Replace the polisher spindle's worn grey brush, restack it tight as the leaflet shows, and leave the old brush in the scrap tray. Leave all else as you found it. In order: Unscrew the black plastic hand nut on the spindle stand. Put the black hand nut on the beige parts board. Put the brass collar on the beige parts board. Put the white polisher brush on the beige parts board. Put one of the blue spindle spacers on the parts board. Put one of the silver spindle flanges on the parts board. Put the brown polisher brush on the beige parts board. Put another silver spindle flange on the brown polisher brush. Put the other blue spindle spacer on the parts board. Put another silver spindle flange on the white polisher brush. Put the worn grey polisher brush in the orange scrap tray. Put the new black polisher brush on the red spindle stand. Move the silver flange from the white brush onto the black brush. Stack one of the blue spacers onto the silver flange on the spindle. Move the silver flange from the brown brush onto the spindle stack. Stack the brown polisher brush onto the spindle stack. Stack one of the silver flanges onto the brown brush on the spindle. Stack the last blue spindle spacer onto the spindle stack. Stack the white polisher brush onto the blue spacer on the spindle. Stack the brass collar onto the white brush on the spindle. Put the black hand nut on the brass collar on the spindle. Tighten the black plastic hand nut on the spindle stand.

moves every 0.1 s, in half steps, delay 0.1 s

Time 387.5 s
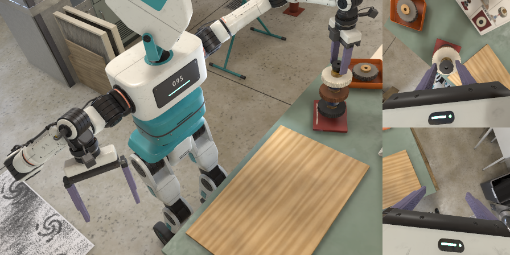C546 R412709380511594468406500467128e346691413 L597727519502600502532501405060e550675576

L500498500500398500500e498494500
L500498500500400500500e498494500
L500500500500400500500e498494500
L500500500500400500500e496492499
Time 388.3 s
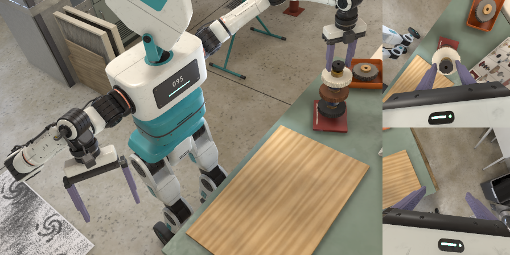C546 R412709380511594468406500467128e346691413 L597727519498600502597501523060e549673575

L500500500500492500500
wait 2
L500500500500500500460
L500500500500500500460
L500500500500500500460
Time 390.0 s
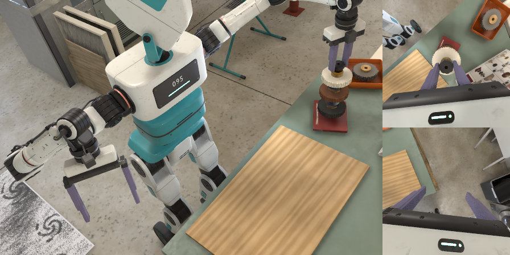C546 R412709380511594468406500467128e346691413 L597727519498600502594501533043e549673575

L500500500500572500500e500502502
L500500500500590500500e500502502
L500500500500598500500e502506502
L500500500500600500500e502508502
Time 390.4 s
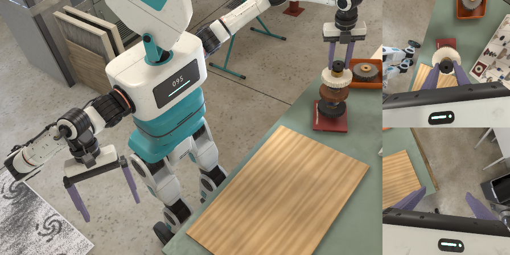C546 R412708380511594468406500467128e346691413 L597727519499600503597501476043e550674575

L500500500500600500500e502506502
L500500500500600500500e502506500
L500500500500602500500e502506500
L500500500500602500500e502506500
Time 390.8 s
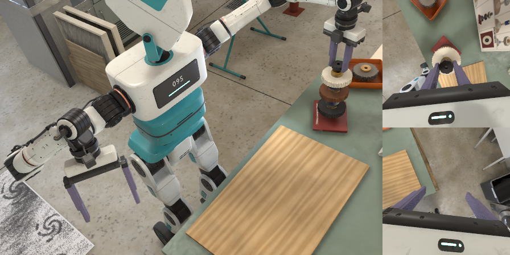C546 R412709380511594468406500467128e346691413 L597727519502600503553501415043e550675576

L500500500500600500500e502506502
L498500500500600500500e502506502
L498500500500600500500e502506502
L498500502500600500500e502506502
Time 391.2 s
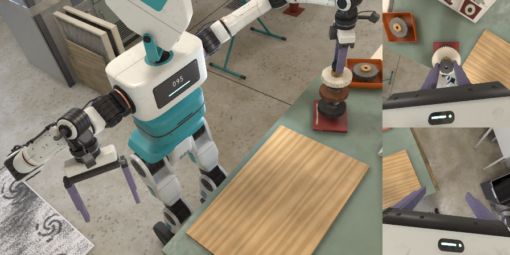C546 R412709380511594468406500467128e346691413 L597727519503600501480501402043e551676576

L498500502500600500500e502506500
L500500502500600500500e502506500
L500500500500600500500e504504499
L500500500500600500500e504504499
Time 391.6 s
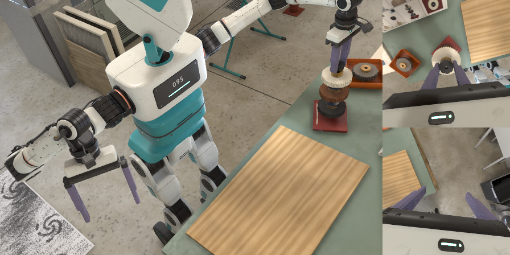C546 R412708380511594468406500467128e346691413 L597727519503600498418501443043e551678576

L500500502500602500500e502504498
L500500502500602500500e502504498
L500500502500600500500e502504500
L500500502500600500500e502504500
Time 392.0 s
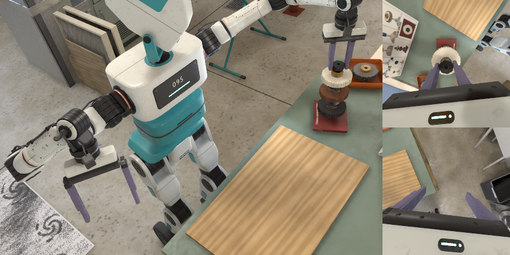C546 R412709379511594468406500467128e346691413 L597727519501600497401501517043e551679576

L502500502502600500500e502504498
L502500502500600500500e502504500
L502502502500600500500e502504500
L502502502500600500500e502502500
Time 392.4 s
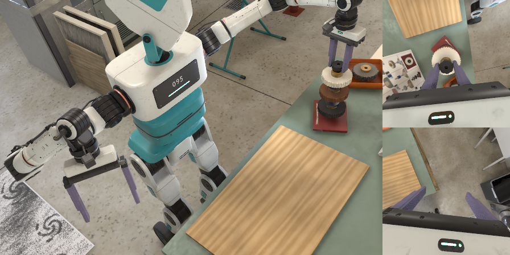C546 R412708380511594468406500467128e346691413 L597727519499600497433501574043e552680576

L502502502500600500500e502504500
L502502502500600500500e502504500
L502502500500600500500e502504500
L502502500500596498500e500504500
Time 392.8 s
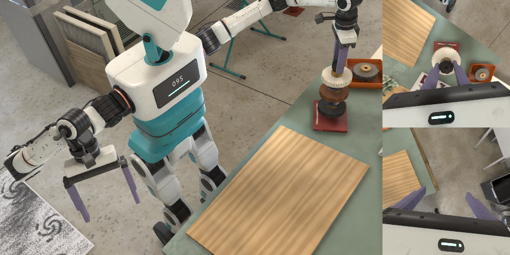C546 R412709380511594468406500467128e346691413 L597727519497600499513501599043e552680575

L502502500500580498500e500504500
L502502500500558500500e502502500
L502502500500530500500
hold
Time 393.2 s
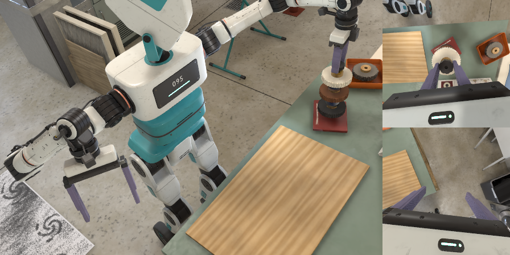C546 R412708380511594468406500467128e346691413 L597727519497600501561501579043e553681575

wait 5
L502500500
L502500500500498500517
L502500500500482500500
L504500499500462500500
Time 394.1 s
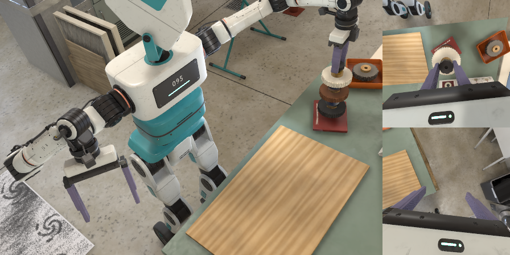C546 R412709380511594468406500467128e346691413 L597727519497600501560501580043e553681575

L502500500500434500500
L500500500500412500500
L498500500500402500500e496494501
L500500502500400500500e496490501
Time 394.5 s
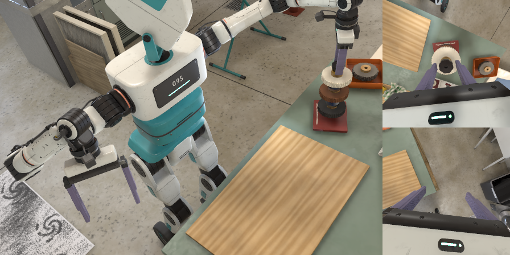C546 R412709380511594468406500467128e346691413 L597728519497600499510501599060e553681575

L500498500500400500500e498494500
L500500500500398500500e500496500
L498502500500398500500e498496500
L498500500500400500500e498494500
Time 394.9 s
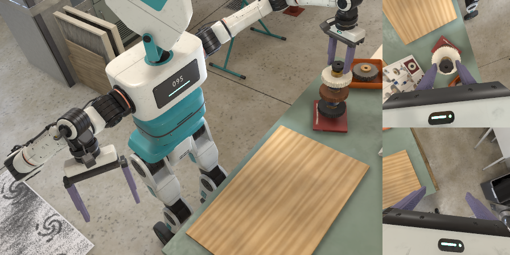C546 R412708380511594468406500467128e346691413 L597728519499600497438501578060e552680576

L498498500500400500500e500496498
L500500498500398500500e500496498
L500500500500398500500e500496498
L500498500500400500500e500494498
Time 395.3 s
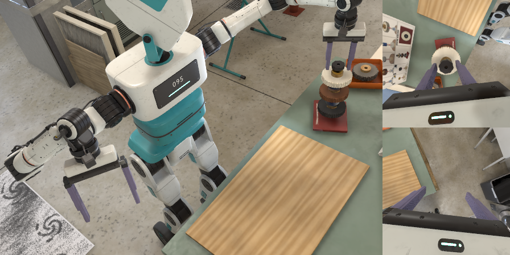C546 R412708380511594468406500467128e346691413 L597728519501600497401501513060e552679576

L500500500500400500500e498494498
L500500500500398500500e498494500
L500500500500398502500e500496500
L500500498498400500500e500496500
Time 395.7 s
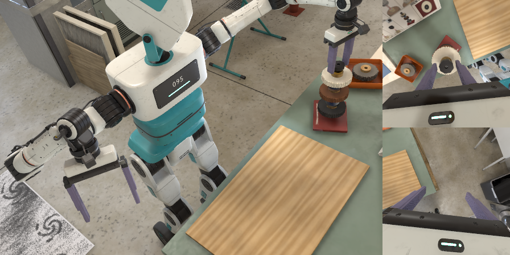C546 R412708380511594468406500467128e346691413 L597727519503600499420502440060e551678576

L500502500500400500500e498496500
L500500500500400500500e498494498
L500500500500398500500e498494498
L500500500500398500500e498496500
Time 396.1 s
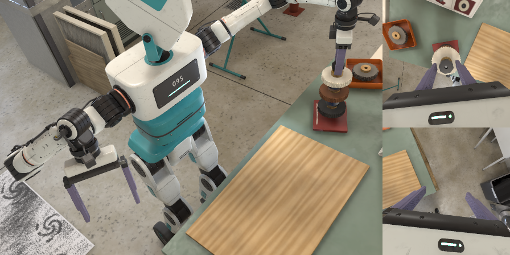C546 R412709380511594468406500467128e346691413 L597727519503600501484501401060e551677576

L500500500500400500500e498494500
L500500500498400500500e496494501
L500500502498398500500e496496501
L500500502500398500500e498494500
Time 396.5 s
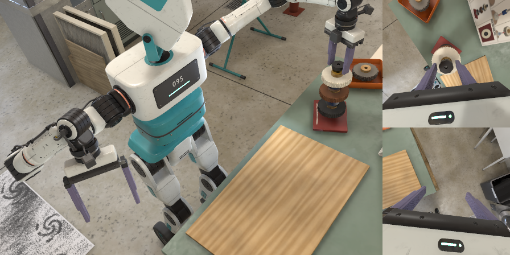C546 R412709380511594468405500467128e346691413 L597728519502600502558501418060e550675576

L500500500500400500500e498492500
L498500500500400500500e498494500
L498500500500400500500e496494501
L500498500500404500500e496494501
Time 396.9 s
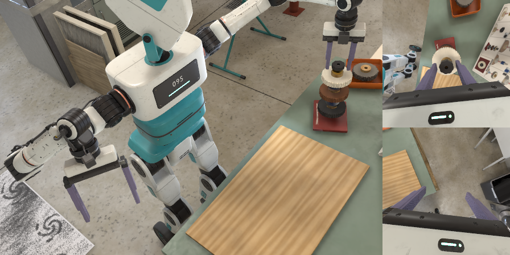C546 R412709380511594468406500467128e346691413 L597728519499600503598501482060e550674576

L500498500500422500500e498494500
L500500500500444500500
L500500500500470500500
hold
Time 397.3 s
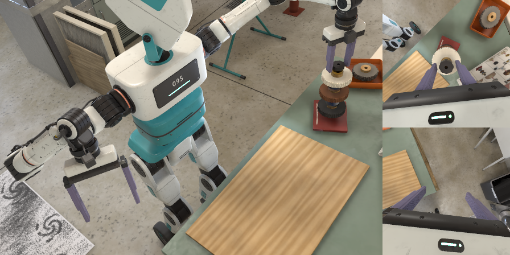C546 R412708380511594468406500467128e346691413 L597727519498600502594501533060e549673575

hold
L500500500500500500460
L500500500500500500460
L500500500500500500460
hold
L500502500500500500460
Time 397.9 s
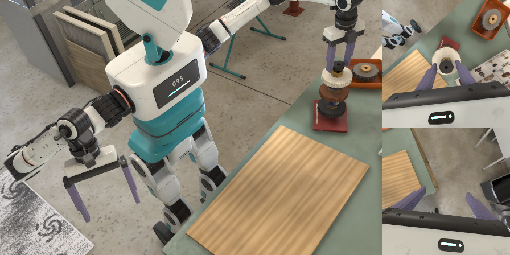C546 R412709380511594468406500467128e346691413 L597727519498600502594501535056e549673575

L500502500500500500490
L500502500500500500490
L500502500500500500490
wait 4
L500500500500522500500
L500502500500546500500
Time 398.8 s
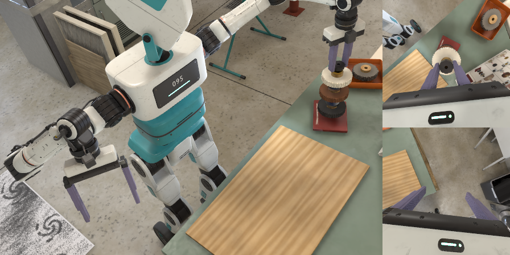C546 R412709380511594468406500467128e346691413 L597727519498600502594501533043e549673576

L500502500500570500500
L500502500500590500500e500504500
L500502500500600500500e500502500
L500504500500602500500e502506502
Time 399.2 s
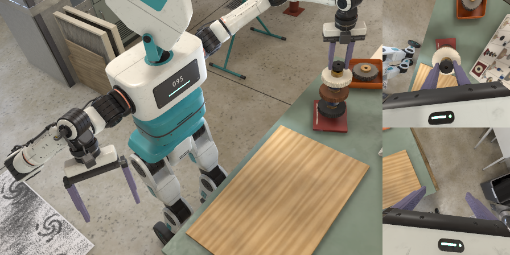C546 R412709380511594468406500467128e346691413 L597727519500600503597501476043e550674576

L502504500500600500500e504508501
L502504500500600500500e502508502
L500504502500600500500e502508502
L500504502500600500500e503508504
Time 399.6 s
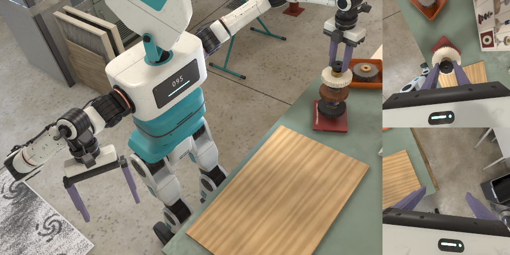C546 R412709380511594468406500467128e346691413 L597727519502600502553501415043e550675575

L500504502500600500500e503508504
L500502502500600500500e502506502
L500502502500600500500e502506502
L500502502500600500500e502506502
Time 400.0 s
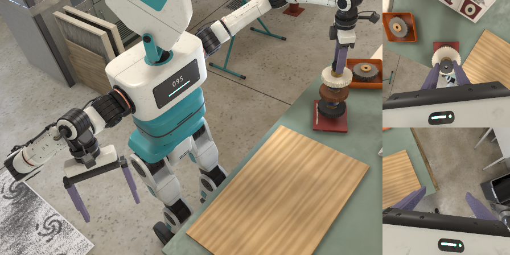C546 R412709380511594468406500467128e346691413 L597727519503600501480501402043e551676576

L500502502500600500500e502506500
L500502502500600500500e502506500
L500502502500600500500e502506502
L500502502500600500500e502506502
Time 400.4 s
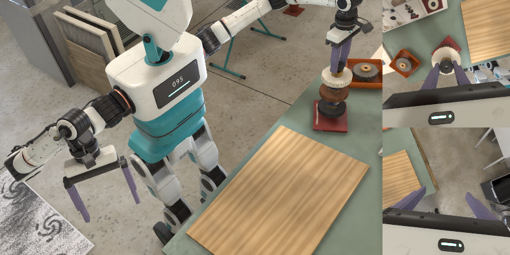C546 R412709380511594468406500467128e346691413 L597727519503600498418501443043e551678576

L500502502500602500500e502506502
L501502504500602500500e500506502
L500502502500600500500e500504502
L500502502500598500500e502504502
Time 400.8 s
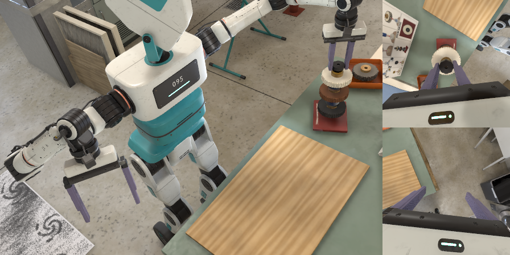C546 R412709379511594468405500467128e346691413 L597728519501600497401501517043e552679576

L500502502500600500500e502504502
L498502502500600500500e500506502
L500502502500600500500e500506502
L500502502500600500500e500506502
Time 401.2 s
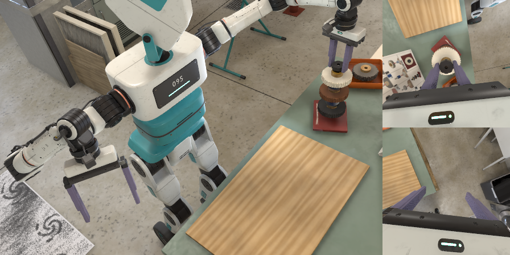C546 R412709380511594468405500467128e346691413 L597728519499600497440501580043e552680576

L500502502500600500500e500504502
L500502502500600500500e500504502
L500502502500602500500e502504502
L500502502500598500500e502504500
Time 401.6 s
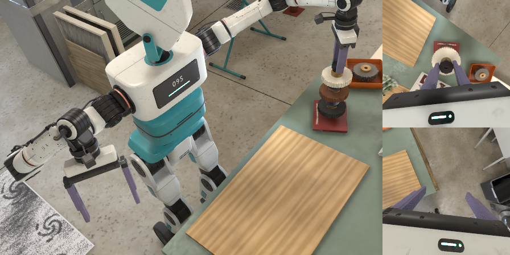C546 R412709380511594468406500467128e346691413 L597728519497600499512501599043e552680576

L500502502500578500500
L500502500500556500500
L500502500500530500500
L500502500500510500500
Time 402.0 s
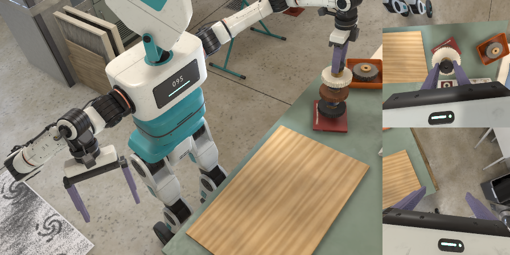C546 R412709380511594468406500467128e346691413 L597728519497600501561501579043e553681576

hold
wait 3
L500502500500500500514
hold
L502500500500490500517
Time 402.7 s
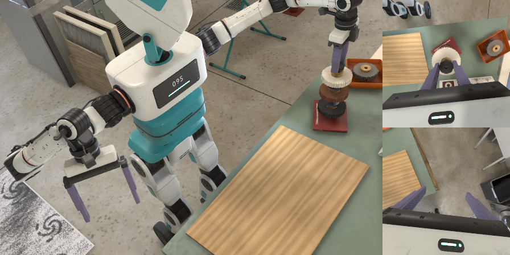C546 R412709380511594468406500467128e346691413 L597728519497600501563501578046e553681576

L502498500500472500500
L500498498500448500500
L500500498500422500500e498494500
L500500500500406500500e496492501
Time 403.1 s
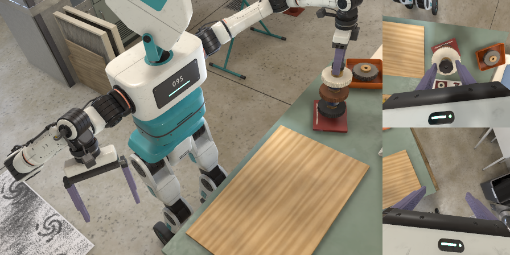C546 R412709380511594468406500467128e346691413 L597728519497600500537501593060e553682575

L500500500500400498500e496494503
L500500500500398498500e498496502
L500500500500400500500e500496500
L500502500500400502500e500496498
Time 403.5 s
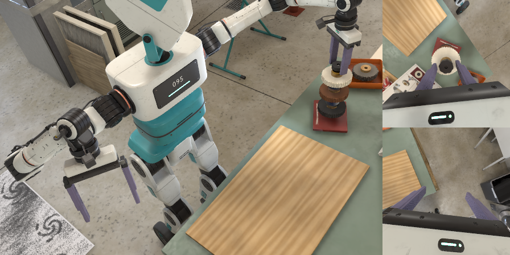C546 R412708380511594468406500467128e346691413 L597728519498600498463501593060e552680576

L502502500500398500500e500496498
L502500500500398500500e498496500
L500500500500400500500e498496500
L500500500500400500500e498496500
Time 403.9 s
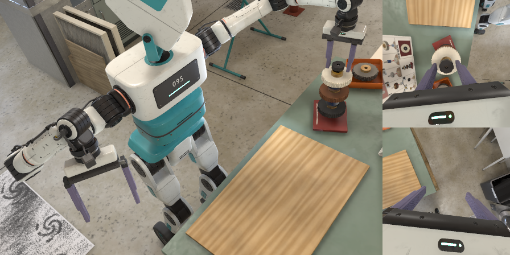C546 R412708380511594468406500467128e346691413 L597728519500600497409501541060e552679576

L500502500500400500500e498496500
L500500500500398500500e498496500
L500500500500398500500e498496500
L498500500500400500500e498496500
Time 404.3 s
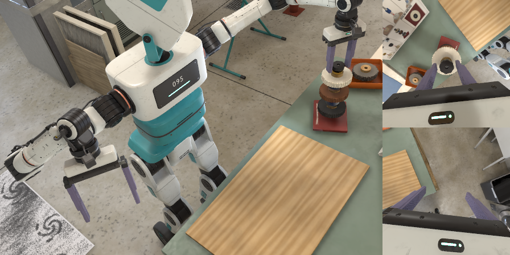C546 R412709380511594468406500467128e346691413 L597728519502600498406501465060e551678576

L498500500500400500500e498496500
L500500500500400500500e500494498
L500500498500398500500e500494498
L500500498498398500500e498496500
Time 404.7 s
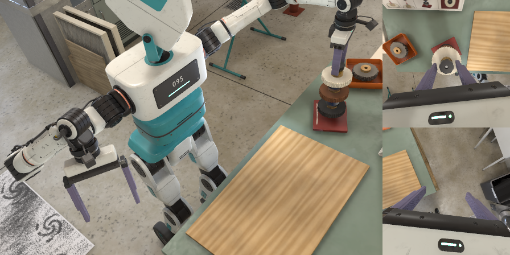C546 R412708380511594468406500467128e346691413 L597728519503600500457502410060e551677576

L500500500498400500500e498496500
L500500502500400500500e498494500
L498500500500398500500e498494500
L498500500500398500500e498494500
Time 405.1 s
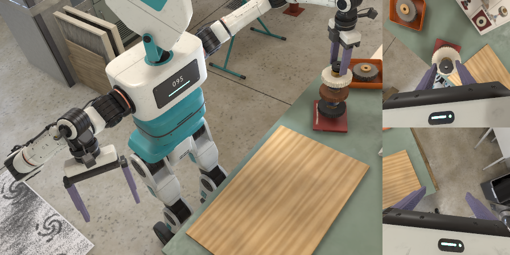C546 R412708380511594468406500467128e346691413 L597728519502600502532501405060e551676576

L500500502500400500500e498494500
L502500500500400500500e498494498
L502500500498400500500e498494498
L500500500498398500500e496494501
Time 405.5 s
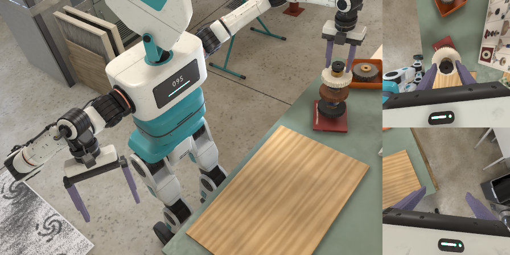C546 R412709380511594468406500467128e346691413 L597728519500600503589501454060e550675576

L500500500500398500500e498494500
L500500500500412500500e498494498
L500500500500434500500
L500498500500458500500
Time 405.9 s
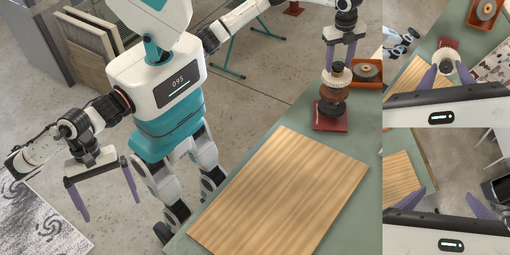C546 R412709380511594468405500467128e346691413 L597728519498600502597501522060e549673576

L500498502500482500500
hold
hold
hold
L500500500500500500460
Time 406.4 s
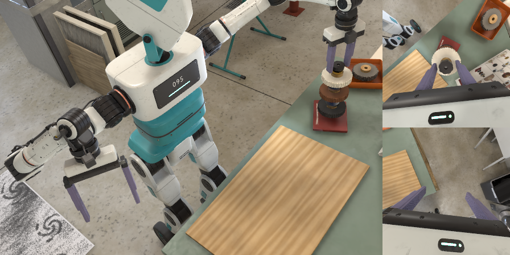C546 R412709380511594468406500467128e346691413 L597728519498600502594501535060e549673576

L500500500500500500460
L500502500500500500460
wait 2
L502500500500500498460
L502500500500500498490
L502500500500500500490
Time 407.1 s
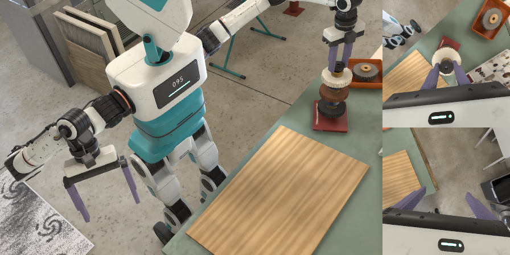C546 R412709380511594468406500467128e346691413 L597728519498600502594502535043e549673576

L502500500502500500490
hold
hold
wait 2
L502500502500518498500
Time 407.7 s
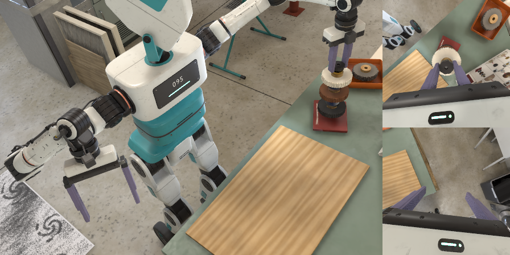C546 R412709380511594468406500467128e346691413 L597728519498600502594502535043e549673575

L502500502500542498500
L502500502500566500500
L502500500500586500500e502502500
L502500500500594498500e502500500
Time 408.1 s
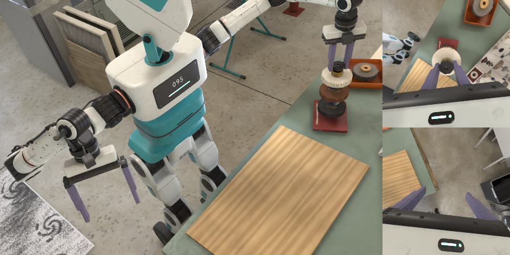C546 R412709380511594468406500467128e346691413 L597728519499600503600502498043e550675576

L502500500500596500500e502504500
L502500500500596500500e502506500
L502500498500596500500e502504500
L500498498500596500500e502506500
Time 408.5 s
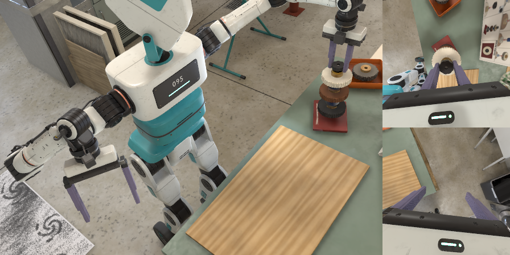C546 R412709380511594468406500467128e346691413 L597728519501600503573502431043e550675576

L500498500500596500500e502506502
L500498500500596500500e500506502
L500498500500596500500e500504502
L500500500500596500500e502504502
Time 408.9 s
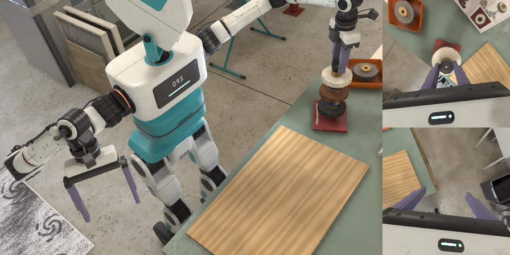C546 R412709380511594468405500467128e346691413 L597728519502600502508502400043e551676576

L498500500500596500500e500504502
L498500500500596500500e500506502
L498500500500596500500e500506502
L498500500500594500500e502506502
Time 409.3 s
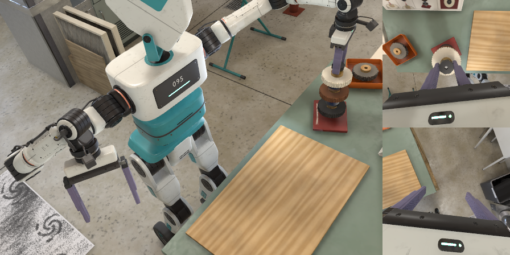C546 R412709379511594468406500467128e346691413 L597728519503600500439502420043e551677576

L498500502500594500500e502506502
L500500502500596500500e502504500
L500500502500596500500e502504500
L500500502500596500500e502504500
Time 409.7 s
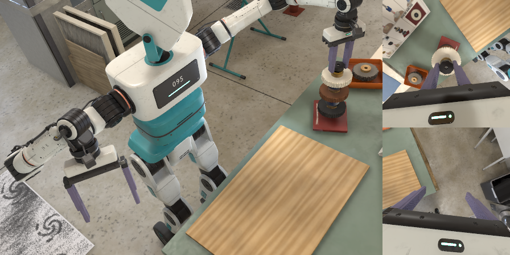C546 R412709380511594468406500467128e346691413 L597728519502600498402502481043e552679576

L500500502500596500500e502504500
L500500502500596500500e502504500
L502500502500592500500e502504500
L503500504500574500500e502502498
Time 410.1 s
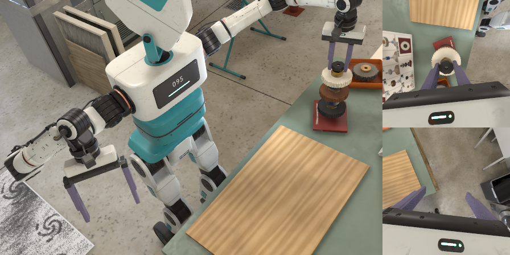C546 R412709380511594468406500467128e346691413 L597728519500600497414501551043e552680576

L503498504500552500500
L503498504500528500500
hold
hold
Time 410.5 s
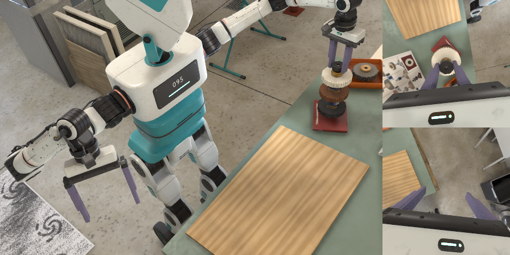C546 R412709379511594468406500467128e346691413 L597728519499600497435502576043e552680576

L503498504500504500500
L505498503500510500500
L505498503502520500500
L505498503502526500500
